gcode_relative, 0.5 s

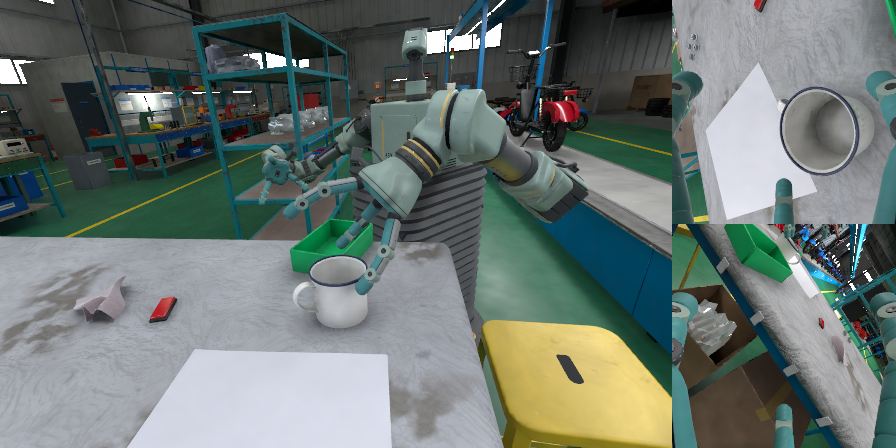R 487 -105 935, 35 92 -16, 90 -28 33, 142, tips 0 -82 147, 71 41 147, -71 41 147. L 635 426 969, 70 -30 -65, -64 -67 -38, 141, tips 0 79 147, 68 -39 146, -68 -39 147. Camera 848 782 1169, -49 -79 -37, -83 55 -8

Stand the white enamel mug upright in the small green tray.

T2 G91 G1 X3.9 Y-1.6 Z-18.3 A0.0 B0.0 C0.0 S107.0
T2 M100 (thumb) 0.0 -15.0 0.7
T2 M100 (index) -18.8 11.3 -0.2
T2 M100 (middle) 17.5 9.8 0.2
